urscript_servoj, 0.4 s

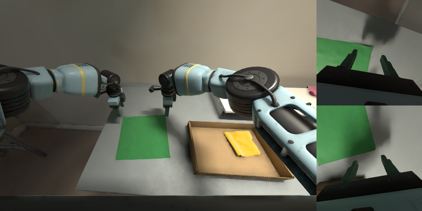R joints 113 0 -123 49 115 -68 -46, 607 -49 88, 0 0 -100, 100 0 0, 68. L joints 117 23 -125 66 -69 64 -55, 606 222 86, 0 0 -100, 100 0 0, 68. Torso joints 460. Base. Head 0 46. Camera 161 0 578, 70 0 -72, 0 -100 0
servoj([1.9730, 0.0019, -2.1434, 0.8632, 2.0066, -1.1891, -0.8076]) # right
rq_move(98) # right
servoj([2.0409, 0.4070, -2.1836, 1.1441, -1.2049, 1.1193, -0.9534]) # left
rq_move(96) # left
set_torso([0.460])
set_base([0.000, 0.000, 0.0000])
set_head([-0.0009, 0.7978])

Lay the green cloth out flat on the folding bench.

servoj([1.9285, -0.0264, -2.1398, 0.8146, 1.9901, -1.1791, -0.8314]) # right
rq_move(91) # right
servoj([2.0111, 0.3934, -2.1895, 1.1432, -1.2194, 1.0895, -0.9194]) # left
rq_move(89) # left
